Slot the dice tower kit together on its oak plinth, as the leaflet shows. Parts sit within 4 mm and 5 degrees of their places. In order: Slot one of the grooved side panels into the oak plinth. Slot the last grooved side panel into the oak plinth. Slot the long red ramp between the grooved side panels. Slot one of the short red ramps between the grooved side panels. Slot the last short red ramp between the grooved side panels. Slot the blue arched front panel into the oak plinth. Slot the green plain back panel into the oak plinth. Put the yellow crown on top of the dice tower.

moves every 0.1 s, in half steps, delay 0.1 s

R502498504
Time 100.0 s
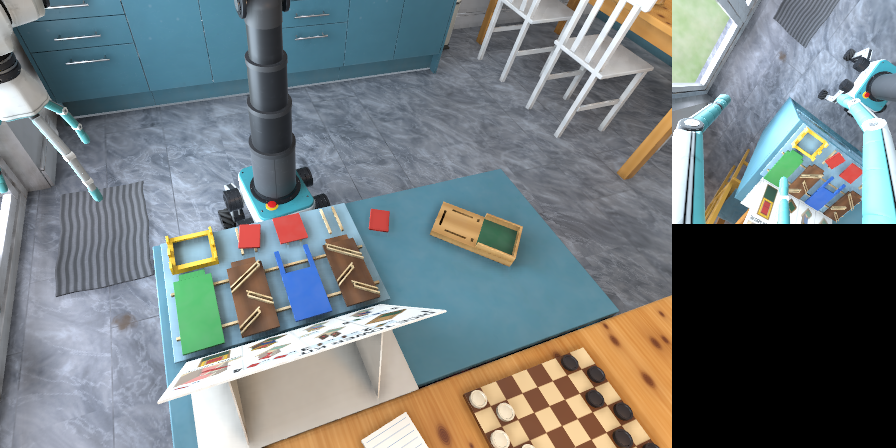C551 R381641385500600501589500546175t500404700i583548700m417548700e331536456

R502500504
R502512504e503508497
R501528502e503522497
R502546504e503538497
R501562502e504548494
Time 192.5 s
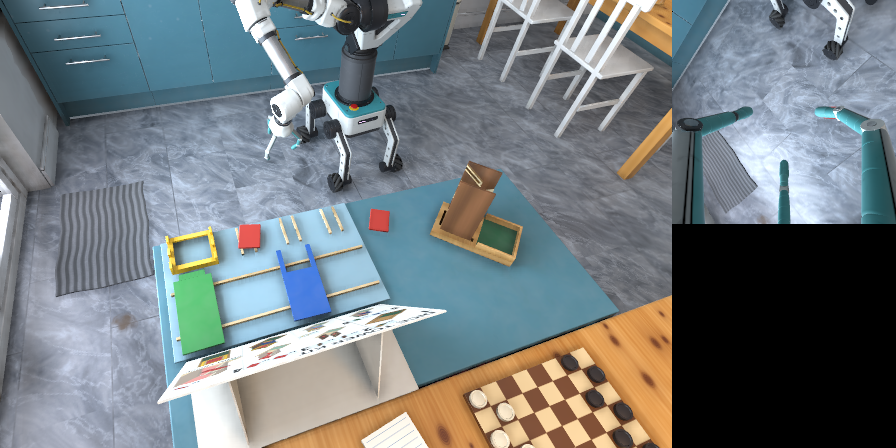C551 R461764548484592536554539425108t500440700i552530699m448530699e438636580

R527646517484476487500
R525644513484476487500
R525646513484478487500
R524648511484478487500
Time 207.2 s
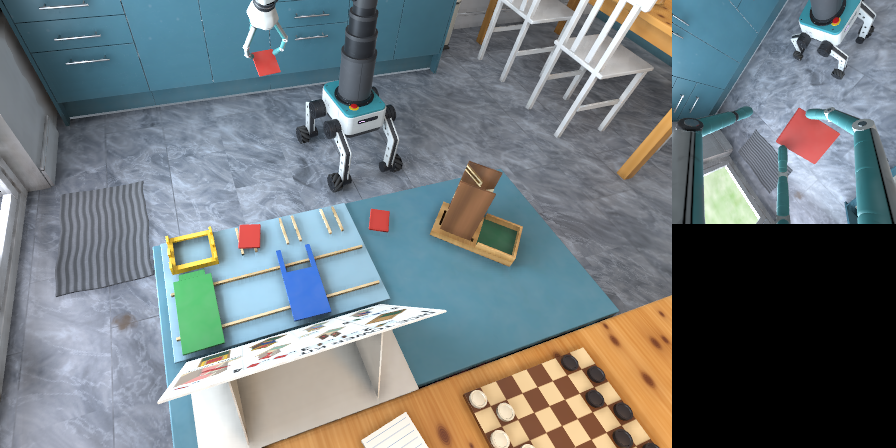C551 R450665551483588545542548423080t500440700i542520700m471515700e424578600

hold
hold
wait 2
B504497506
B510490518
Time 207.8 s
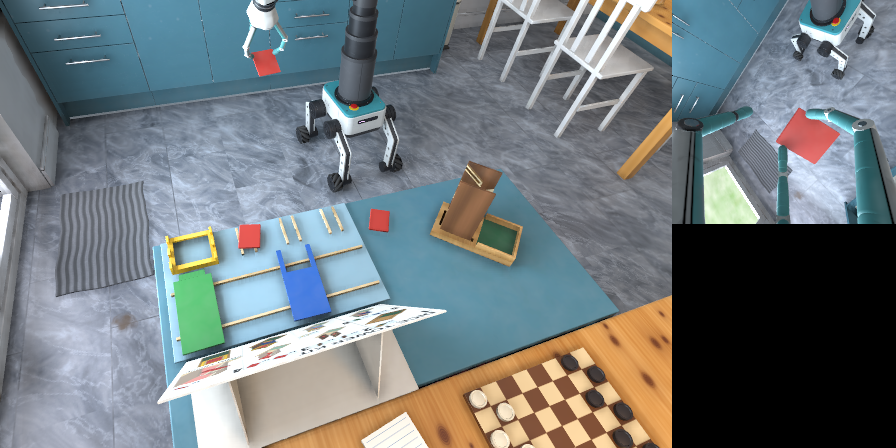C551 R450665551483588545542548423080t500440700i542520700m471515700e425578598

B518483531
B525476543
B532470553
B537466562
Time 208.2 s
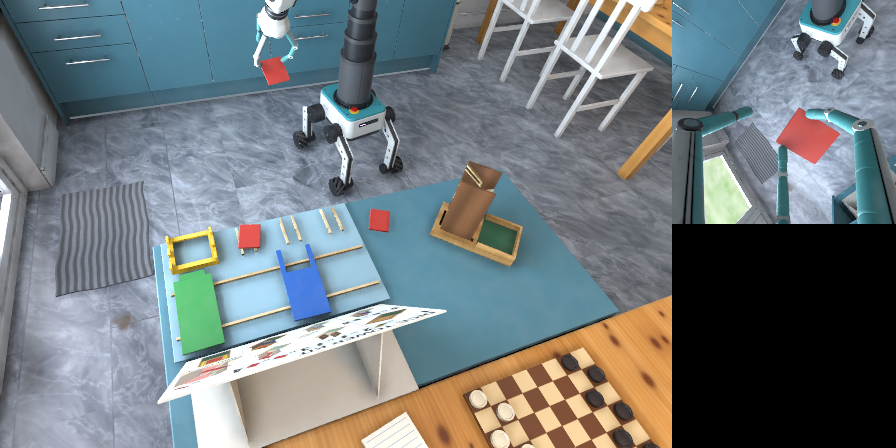C551 R462664531478588543550548428080t500440700i542520700m471515700e433578572

B542463570
B545461576
B547460578
B547460579
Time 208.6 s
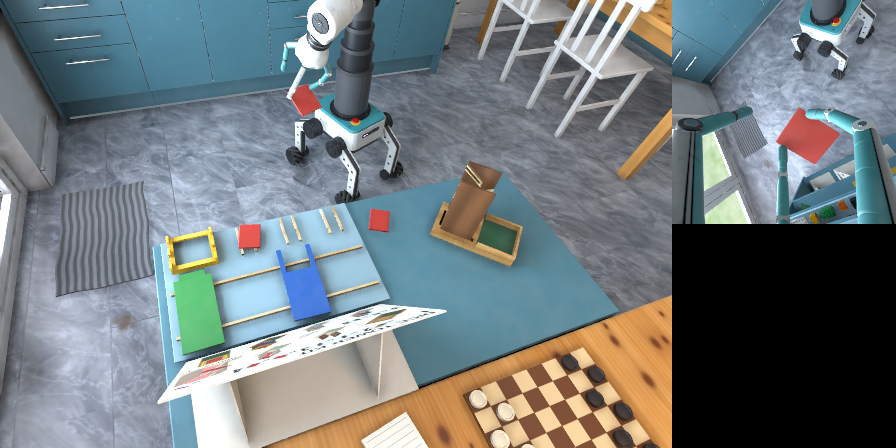C551 R490665494470587538563548440080t500440700i542520700m471515700e455577527

B547460577
B544462573
B540465567
B534469559
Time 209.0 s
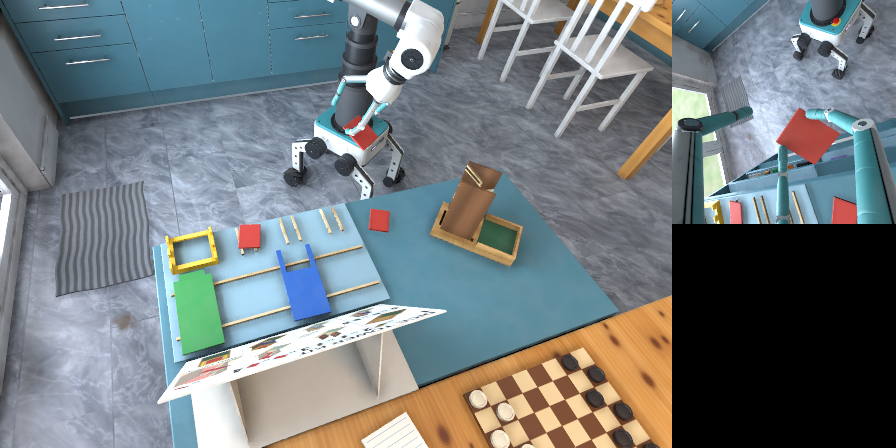C551 R529665463462587530575548455080t500440700i542520700m471515700e487577489

B529474549
B522480537
B514486525
B506493512
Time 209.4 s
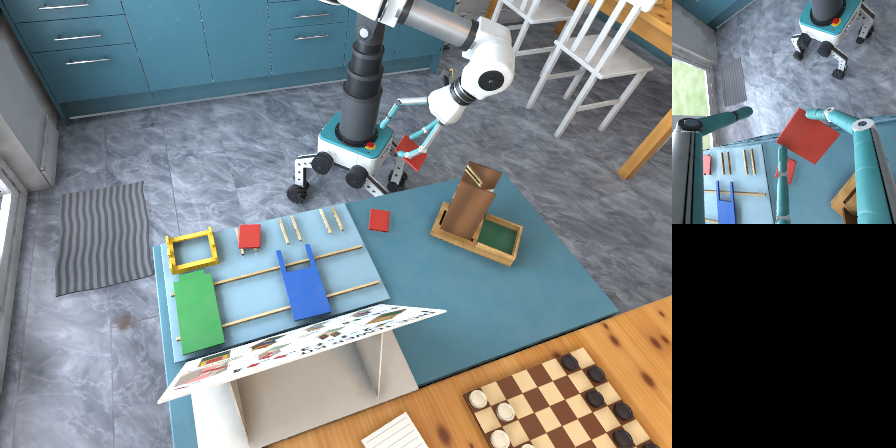C551 R556665449458587525580548465080t500440700i542520700m471515700e506577471

hold
hold
hold
hold
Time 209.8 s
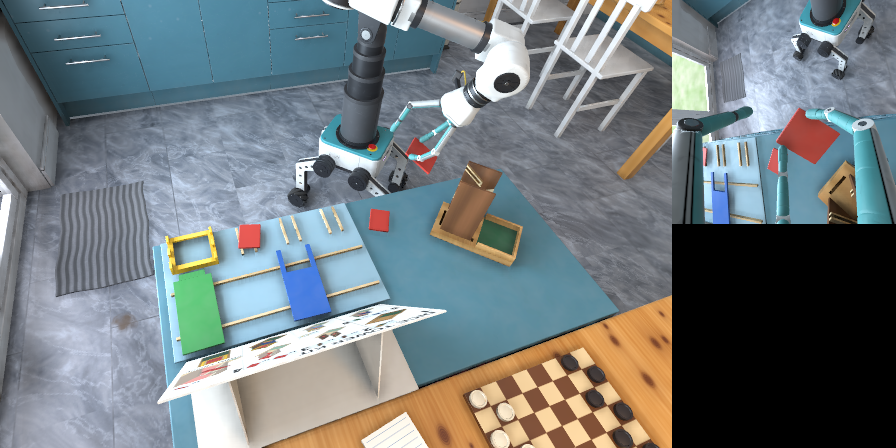C551 R558664449458588524581548466080t500440700i542520700m471515700e507577471

hold
R500494480501498502500
R507490460504496505500
R515484435506492508500
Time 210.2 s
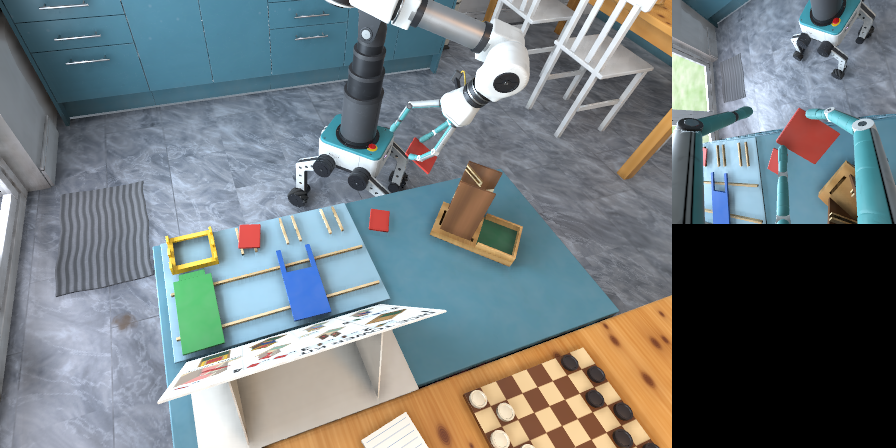C551 R557664447458587525581548467080t500440700i542520700m471515700e510575470

R522482419508488509500
R524482405508486509500
R526486399508486509500
R529504411506488508500
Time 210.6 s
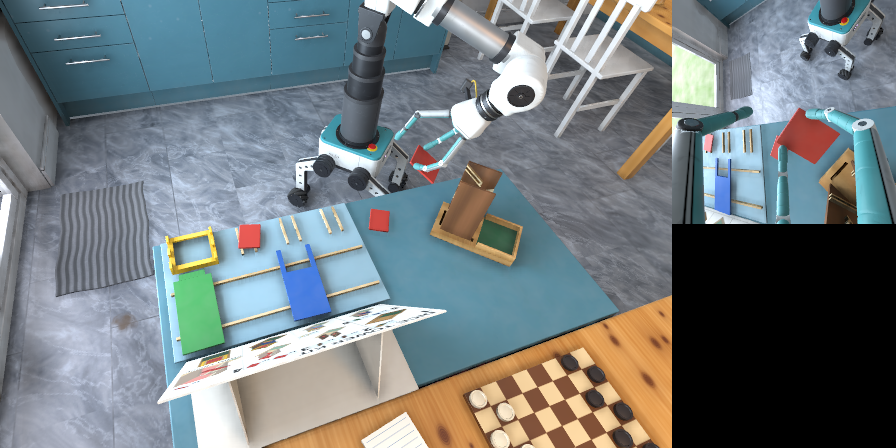C551 R560662434452584526580554473080t500440700i542520700m471515700e529569469

R532522432505490507500
R531534456e611534505
R526536476e594530505
R519526489
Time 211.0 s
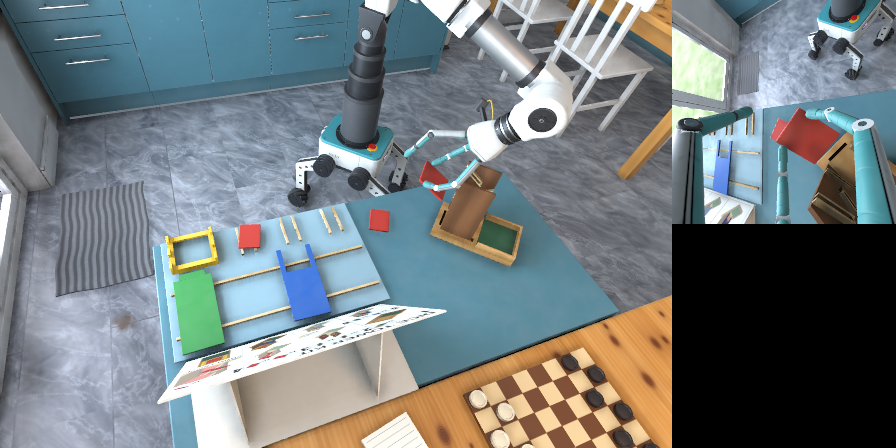C551 R564665423448581527579558479080t500440700i542520700m471515700e546572470

R511514500
hold
R500500504
hold
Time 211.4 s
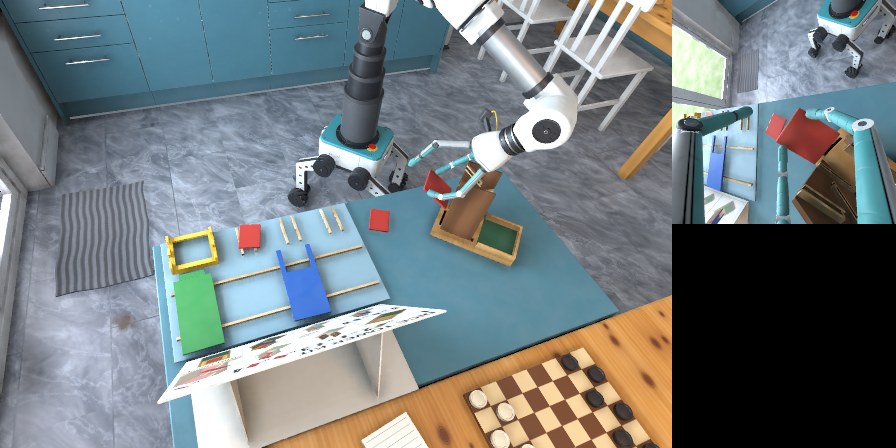C551 R566668422447581526579558479080t500440700i542520700m471515700e550573470

R500498504
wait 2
R502498506
R506500504499500498500
R508502503
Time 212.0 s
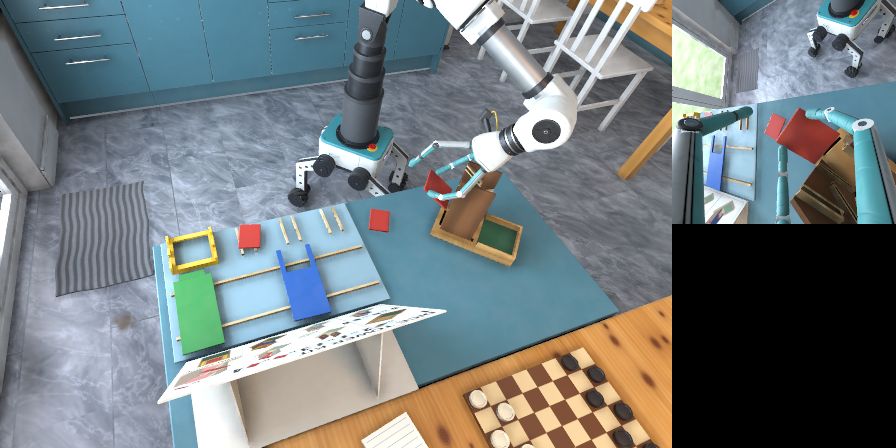C551 R567668422448581526579558479080t500440700i542520700m471515700e550573470

R509502501
R506502498500502500500
R503502497498502501500
R503502501496506502500
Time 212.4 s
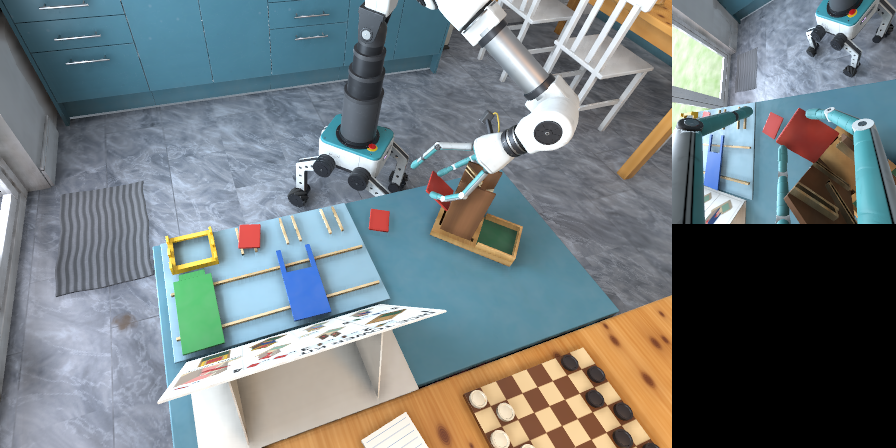C551 R568669421448581526579557479080t500440700i542520700m471515700e552575470

R505502507494508502500
R508500509493510503500
R508502509493510503500
R508504509493510503500
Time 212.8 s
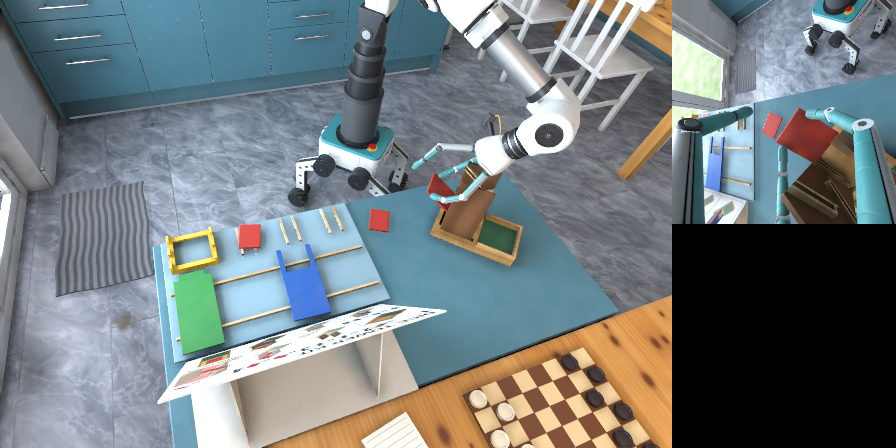C551 R569670421448581526577558474080t500440700i542520700m471515700e554575471

R508506509
R508504508
hold
R502498506499502498500
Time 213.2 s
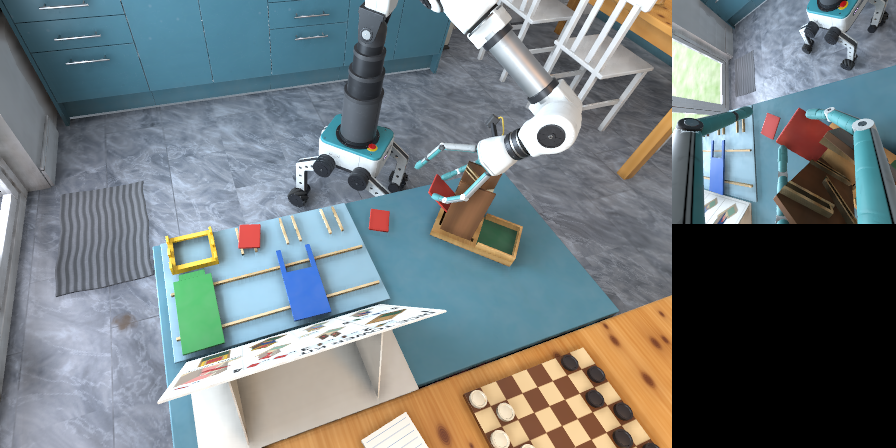C551 R571671422448581526576558470080t500440700i542520700m471514700e555575471

hold
hold
hold
Rt500514500i512507500m488507500
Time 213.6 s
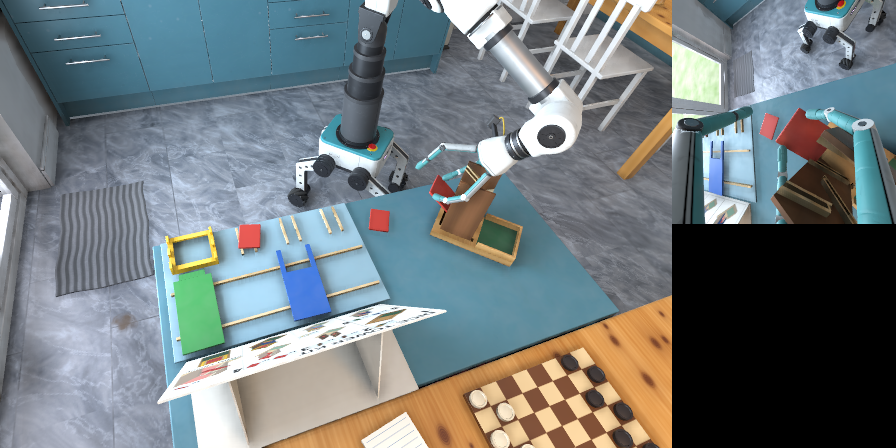C551 R571672422449582526576558469080t500440700i541520700m470514700e555575471

Rt500522500i523513499m477513501
Rt500519501i523513499m477512501
Rt500516501i518512498m477514499
Rt500515500i505505499m483512498
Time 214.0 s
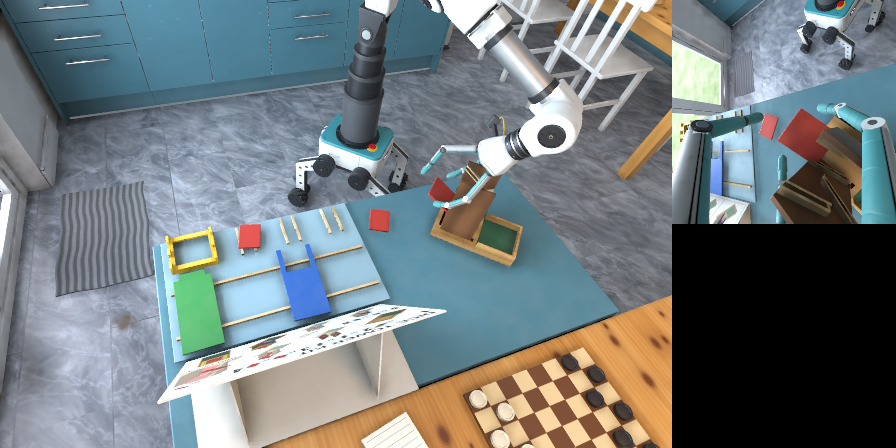C551 R571672422449582526576558469099t500462700i563533699m448527701e555575471

Rt500516499i500502500m490508498
Rt500516499i497500501
Rt500512499i497500501m500501500
hold
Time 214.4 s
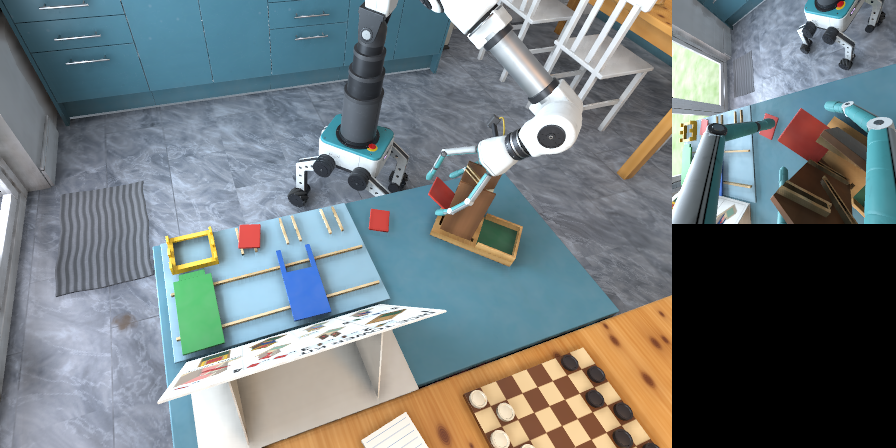C551 R571672422449582526576558469098t500483700i565537699m435537699e555575471

Rt500502500
Rm501500500
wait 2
R496498506495502493500
R492498508489502485500
R490498511484504474500
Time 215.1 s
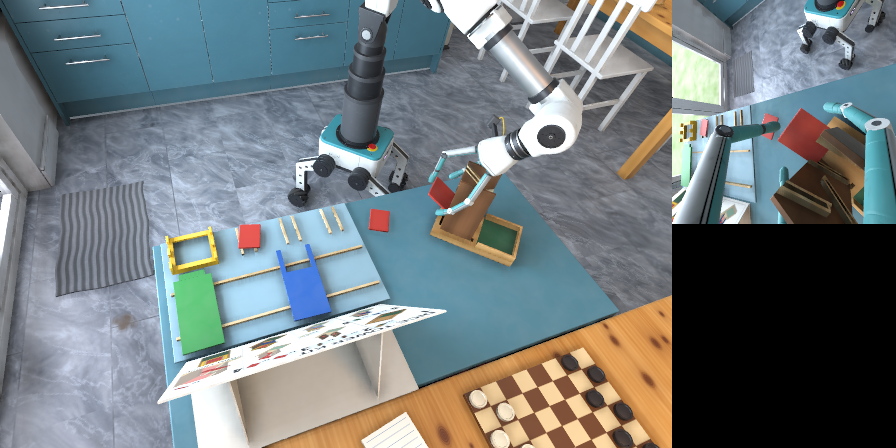C551 R571672422449582526576557469095t500487700i564537700m436537699e554575471

R486500513481504465500
R487502514478504459500
R487506516477504457500
R490506517477504457500
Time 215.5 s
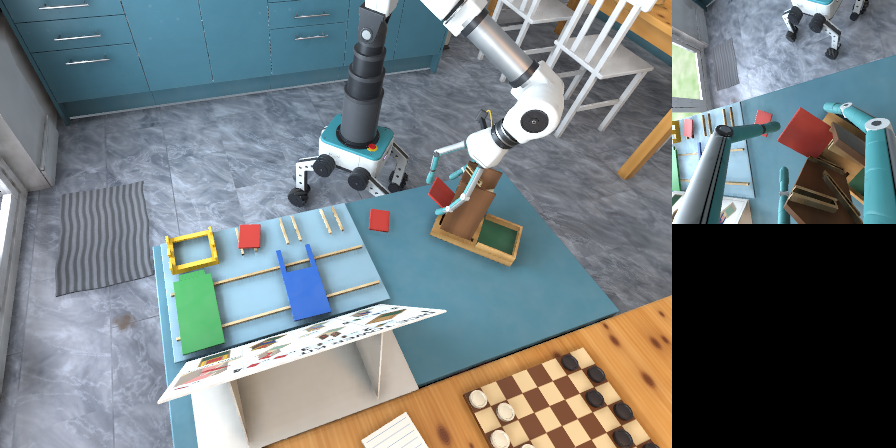C551 R570673422463591519583542463095t500487700i564537700m436537699e536569470

R493508514477502457500
R500506511482502462500e355596506
R510504509486500467500e389600506
R516502506488500472500e428558509
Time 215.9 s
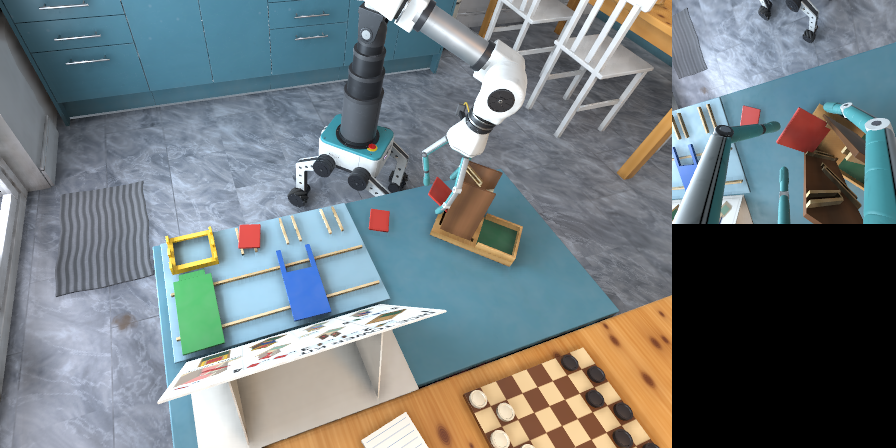C551 R570675423486599507589515457095t500487700i564537700m436537699e505580471

R517500504489498474500e456498514
R513498501487500475500e469460518
R514502496489500481500e481478511
R519508494494500485500e491518499
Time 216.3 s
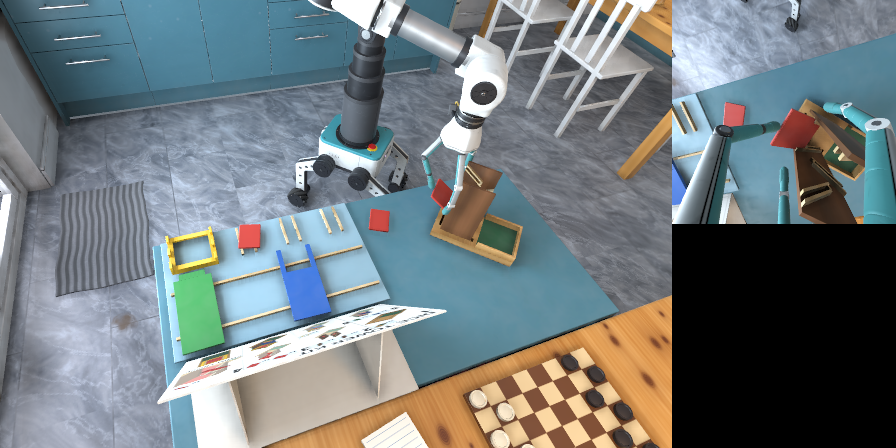C551 R574675423498600501590502457095t500487700i564537700m436537699e500579473

R527514491
R531518491
R526516489
R526516489
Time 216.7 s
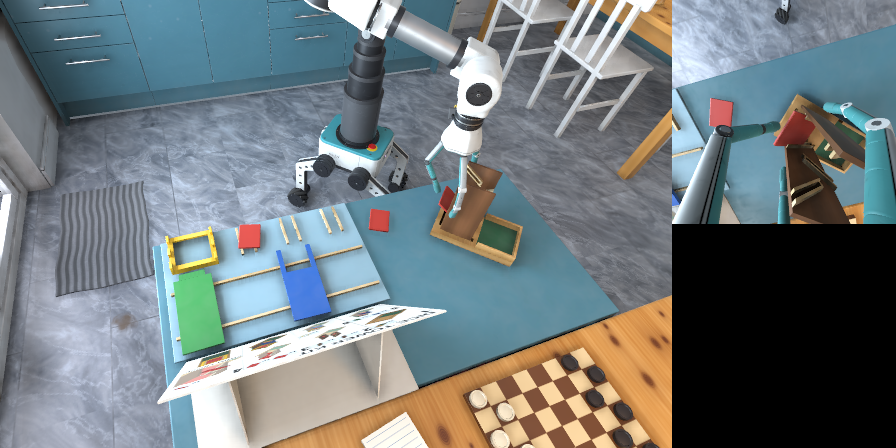C551 R579678421505600499590495457095t500487700i564537700m436537699e500587472

R519514494
R514510498
hold
R502498504
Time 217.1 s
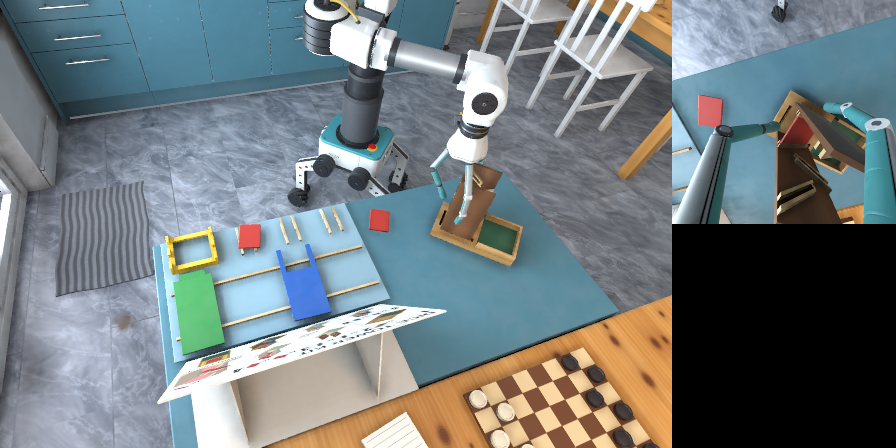C551 R581680419505600499590495457095t500487700i564537700m436537699e501605471

hold
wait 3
R498496505
hold
R499496507
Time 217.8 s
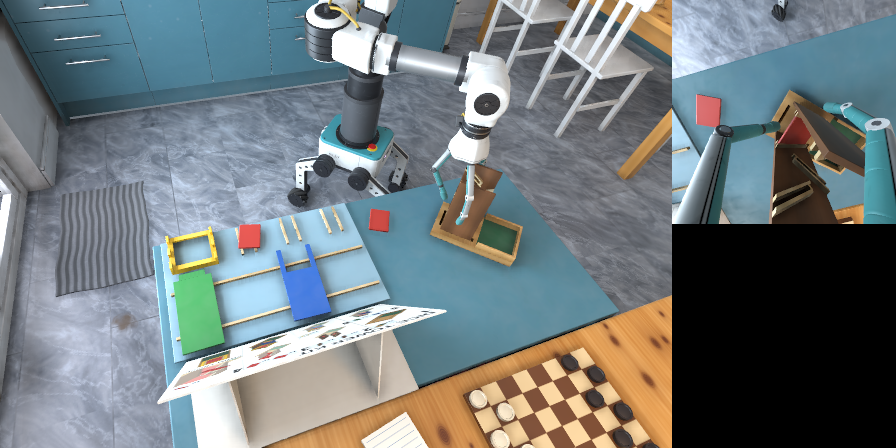C551 R582680419505600498590495457095t500487700i564537700m436537699e501607471

R498496505
hold
hold
R492478506t500465500i478487500m522487500e496502502
R488456507t500460500i482489500m518489500e494494501
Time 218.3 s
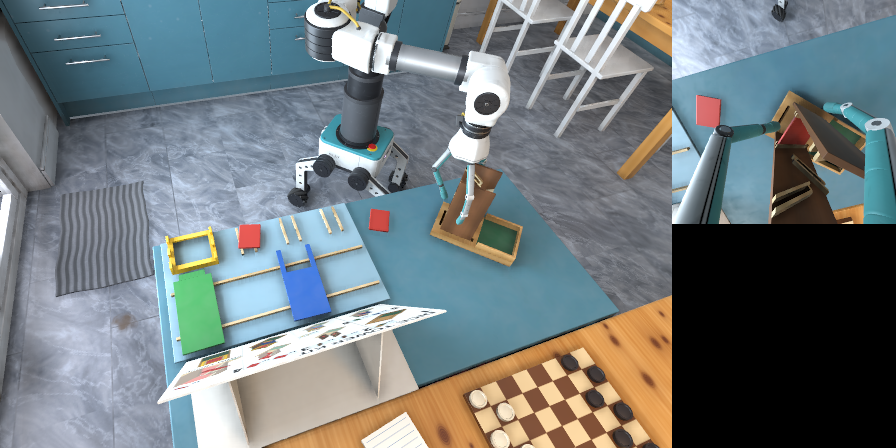C551 R582680419505600498590495457092t500477700i558534700m442534700e501607471

R488426507t500464499i493496499m507496500e497492499
R490404507t500483499i505503499m495503500e499484498
R493380505i505503500m495503500e501464497
R492368506e508462494
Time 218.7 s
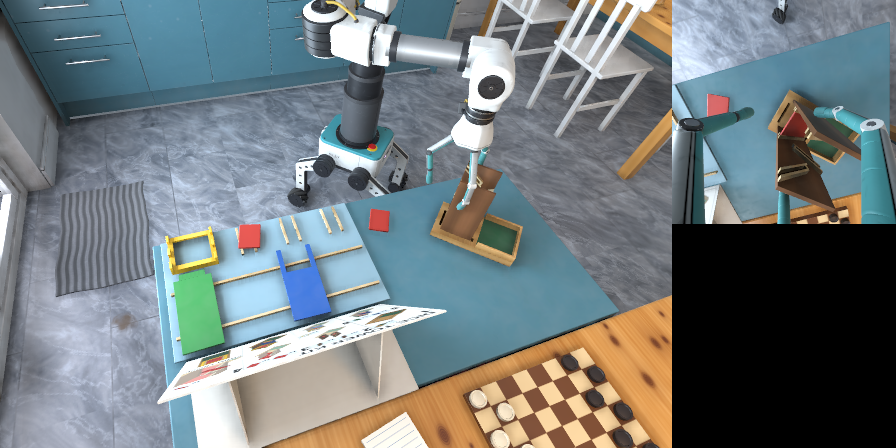C551 R581668419505600498590495457107t500440699i552530699m448530699e500604471

R474366505502492504500e500436496
R451380502504484505500
R423436498506476508500e464384518
R402498494508470508500e454380529
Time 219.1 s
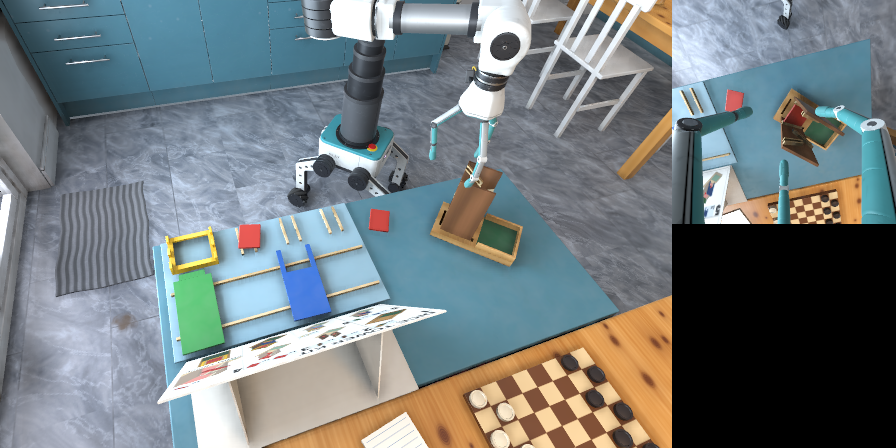C551 R576650419503600500593497463108t500440699i552530700m448530699e498590472

R387556496508470508500
R379588498508472508500
R374606500505476507500
R370612501503480507500
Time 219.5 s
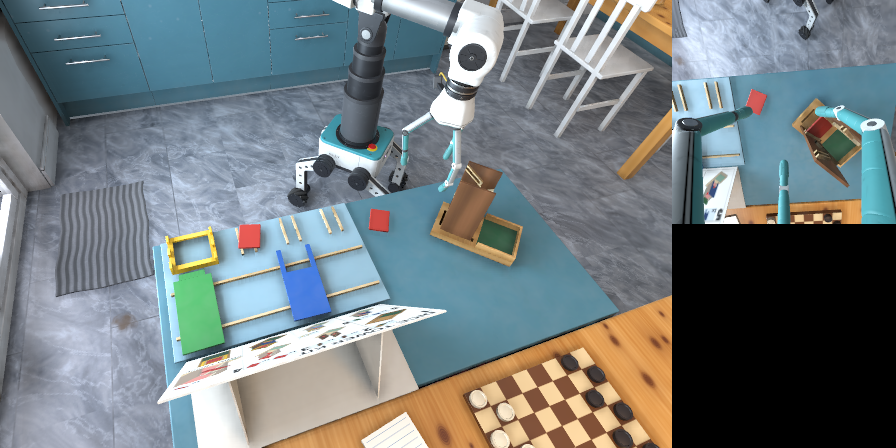C551 R561658419499600504597502477108t500440699i552530700m448530699e492576476

R369614500501484506500
R371612499498488505500
R387608501496490506500
R409602502493494505500
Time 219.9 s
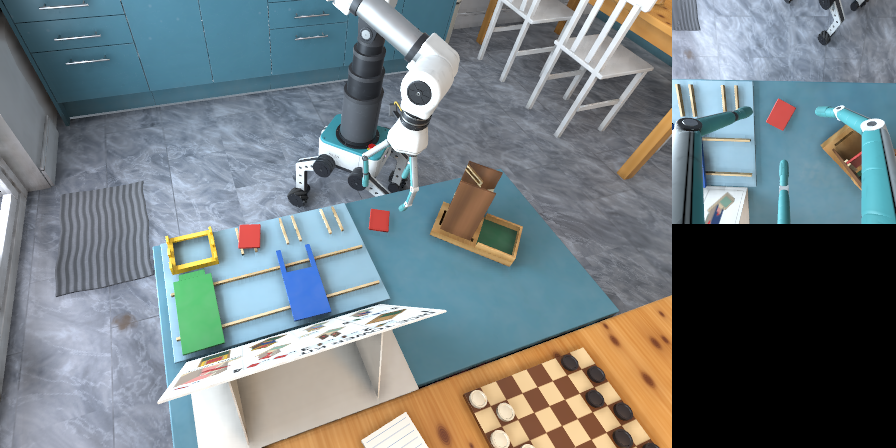C551 R541676418495600504599505485108t500439699i552530700m448530699e488569481

R438590503
R466576502
R484554503
R496534502
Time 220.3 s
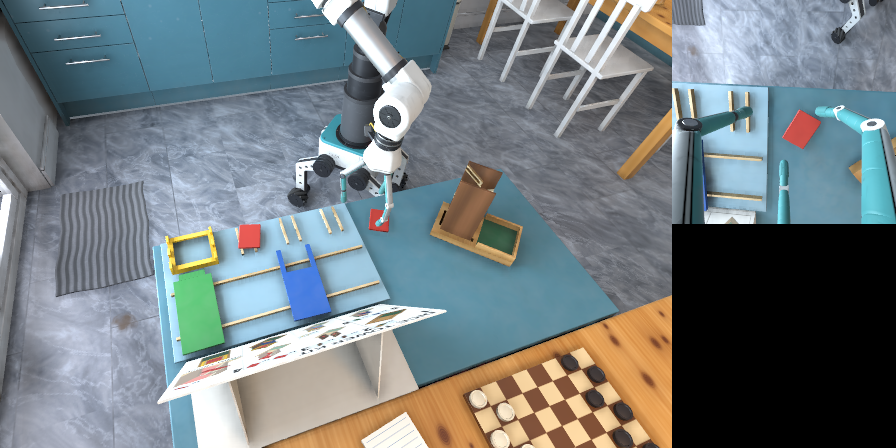C551 R531692418493600502599507487108t500439699i552530700m448530699e488570480

hold
hold
R501500502
hold
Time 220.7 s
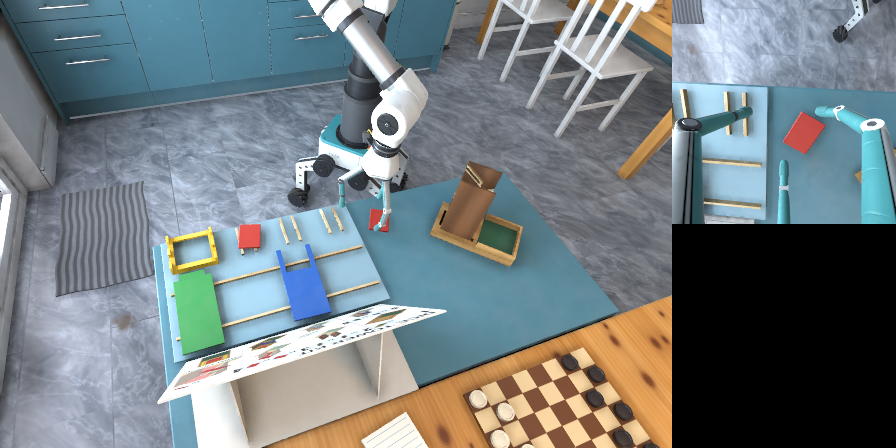C551 R531694418493600502599507487108t500439699i552530700m448530699e488571480

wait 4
R501498502
hold
hold
hold
Rt500505500
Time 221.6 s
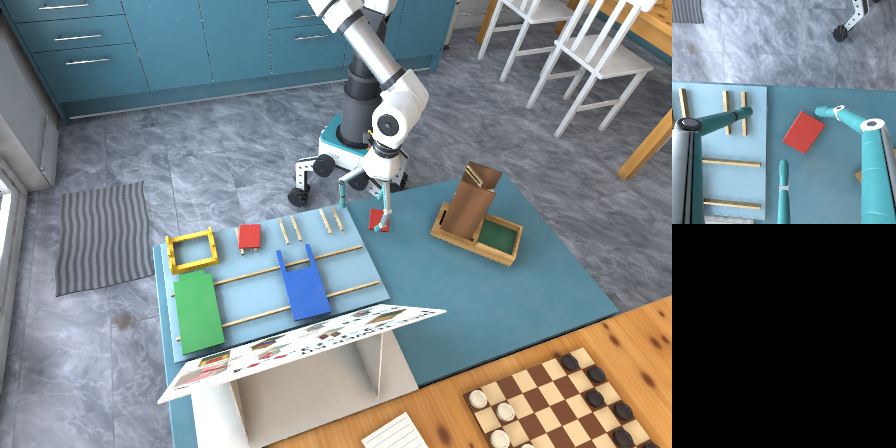C551 R531694418493600501599507487108t500439699i552530700m448530699e488571480

Rt500522500
Rt500522500
Rt500519500
Rt500510500
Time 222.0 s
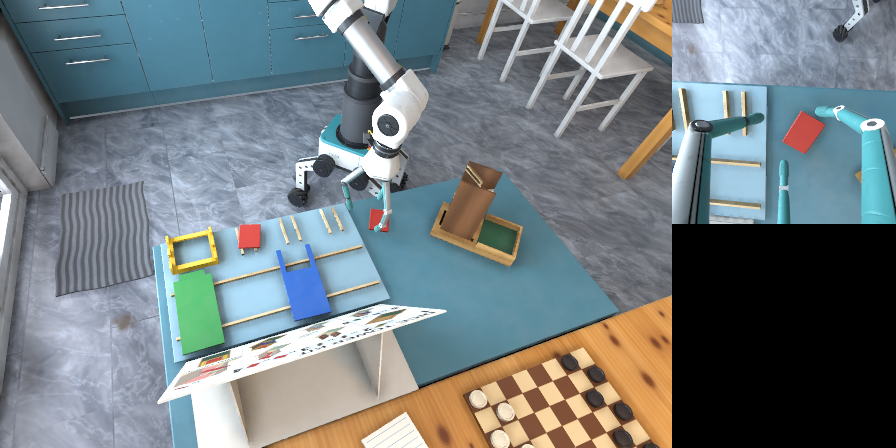C551 R531694418493600501599507487092t500463699i552530700m448530699e488571480

hold
hold
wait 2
R502508504499498494500
R502520504498498490500
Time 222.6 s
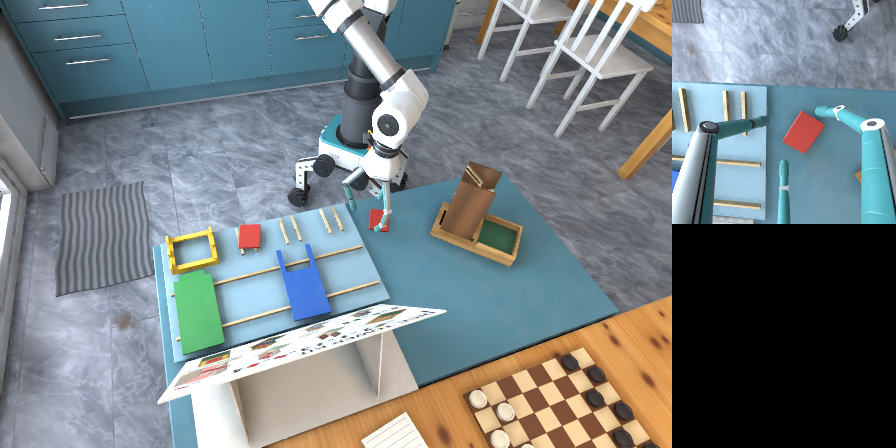C551 R532695418494600501599506487089t500469699i552530700m448530699e488571480

R502526504497498488500
R502528504498500490500
R503526503
R501524502
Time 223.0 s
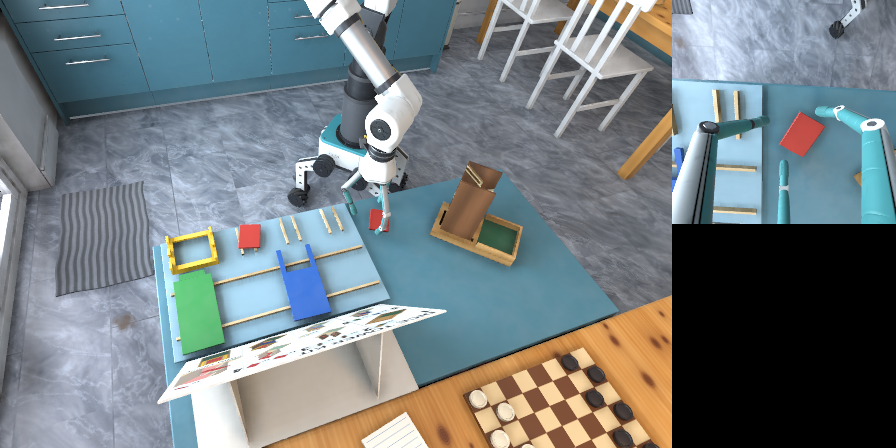C551 R532699418499600501599501488089t500469699i552530700m448530699e488572480

R501516502
hold
hold
hold
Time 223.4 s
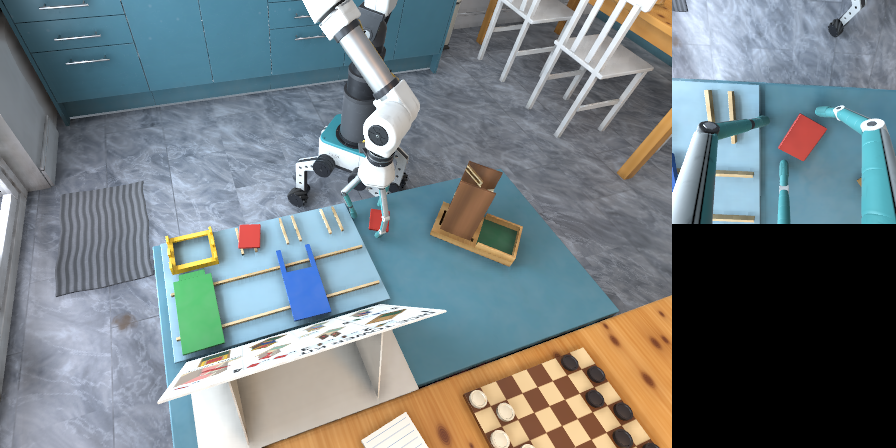C551 R533701418500600500599500488089t500469699i552530700m448530699e488573479

R499498503
hold
Ri502501500m511493500
Ri496498500m520488500
Ri479488500m519489500
Rm519489499
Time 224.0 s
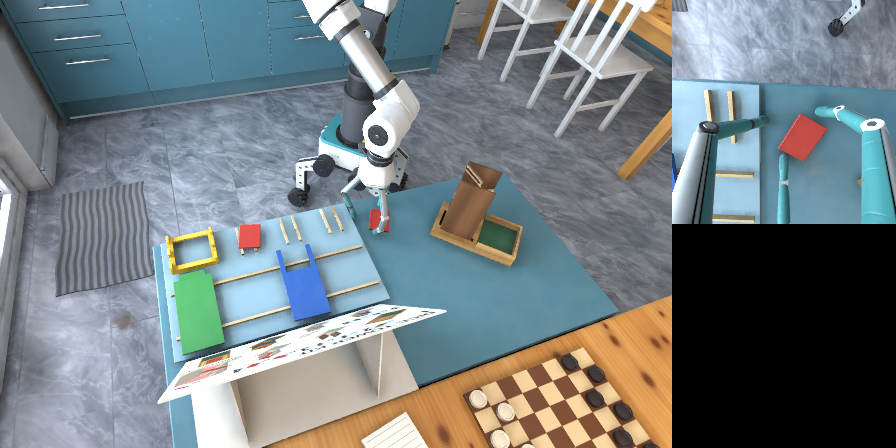C551 R533701418500600500599500488071t500469699i546527700m465520699e488573479

Rm518490498
Rm520492498
Rm516496498
Ri490498500m512500499
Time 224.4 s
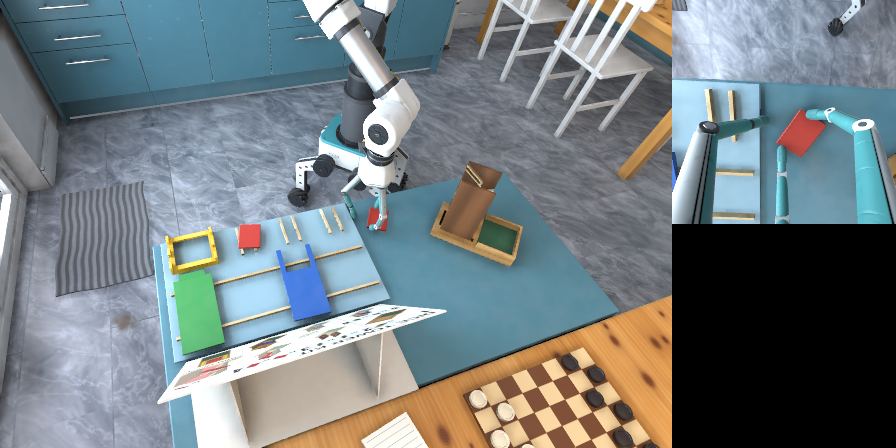C551 R533701418500600500599500487060t500469699i542521700m471513700e488573479

Rm510502499
Ri489497499
Ri490496499m510502499
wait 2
R498480505
R498454505
R500420504
